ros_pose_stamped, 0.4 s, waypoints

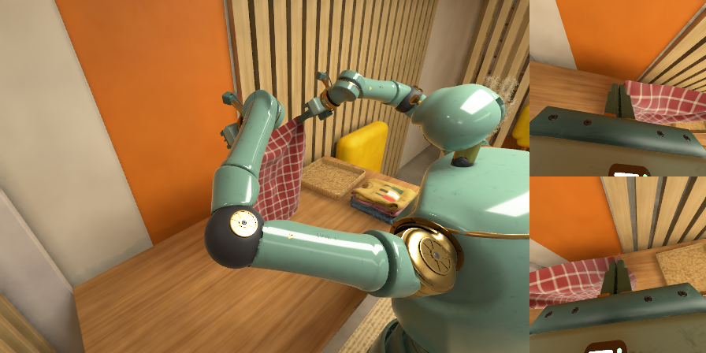R 609 -54 1208, 80 6 -60, 5 -100 -4, 2. L 606 252 1209, 80 -8 -60, -6 -100 5, 1. Base. Camera 32 613 1477, 67 -55 -50, -66 -75 -6
right_pose: {position: {x: 0.6090, y: -0.0540, z: 1.2078}, orientation: {x: -0.893, y: -0.015, z: -0.448, w: 0.028}}
right_gripper: {position: 0.0020}
left_pose: {position: {x: 0.6063, y: 0.2524, z: 1.2089}, orientation: {x: 0.893, y: -0.017, z: 0.448, w: 0.034}}
left_gripper: {position: 0.0015}
base: {forward: 0.0000, left: 0.0000, turn_left: 0.000}

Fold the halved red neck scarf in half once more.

right_pose: {position: {x: 0.6196, y: -0.0541, z: 1.2166}, orientation: {x: -0.886, y: -0.014, z: -0.462, w: 0.030}}
right_gripper: {position: 0.0000}
left_pose: {position: {x: 0.6152, y: 0.2527, z: 1.2180}, orientation: {x: 0.886, y: -0.018, z: 0.461, w: 0.034}}
left_gripper: {position: 0.0000}
base: {forward: 0.0000, left: 0.0002, turn_left: 0.000}
